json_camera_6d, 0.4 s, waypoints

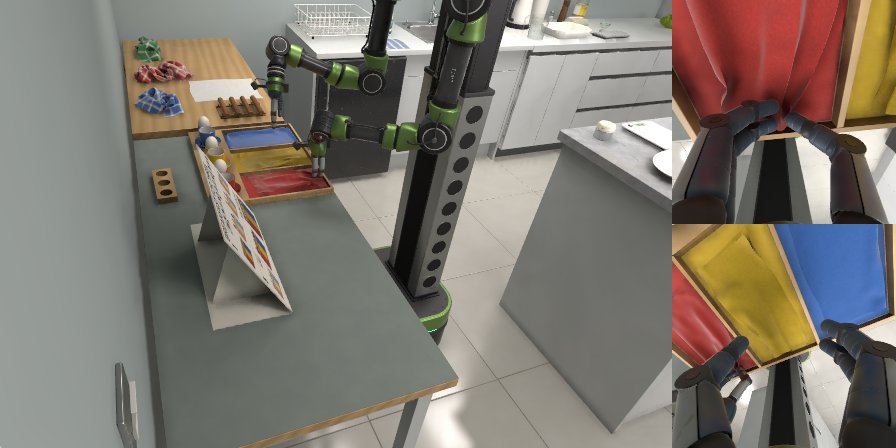R -217 -378 1709, -8 80 60, 0 -60 80, 79, tips 0 -49 146, 12 47 147, -12 47 147. L -72 -181 1674, -9 77 64, -19 -64 74, 7, tips 0 10 140, 12 -14 143, -12 -14 143. Base. Camera 1685, 8 -80 -60
{"right": {"position": [-0.217, -0.378, 1.709], "rotation": [-0.997, -0.061, -0.047, -0.001, -0.599, 0.801], "gripper": 0.079, "thumb": [0.000, -0.049, 0.146], "index": [0.012, 0.047, 0.147], "middle": [-0.012, 0.047, 0.147]}, "left": {"position": [-0.072, -0.181, 1.674], "rotation": [-0.978, 0.057, -0.202, -0.191, -0.641, 0.744], "gripper": 0.007, "thumb": [0.000, 0.010, 0.140], "index": [0.012, -0.014, 0.143], "middle": [-0.012, -0.014, 0.143]}, "base": [0.000, 0.000, 0.000]}

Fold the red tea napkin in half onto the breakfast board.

{"right": {"position": [-0.217, -0.378, 1.709], "rotation": [-0.997, -0.061, -0.047, -0.001, -0.599, 0.801], "gripper": 0.079, "thumb": [0.000, -0.049, 0.146], "index": [0.012, 0.047, 0.147], "middle": [-0.012, 0.048, 0.147]}, "left": {"position": [-0.071, -0.178, 1.670], "rotation": [-0.978, 0.056, -0.203, -0.190, -0.650, 0.736], "gripper": 0.000, "thumb": [0.000, 0.008, 0.141], "index": [0.012, -0.010, 0.143], "middle": [-0.012, -0.010, 0.143]}, "base": [0.000, 0.000, -0.001]}
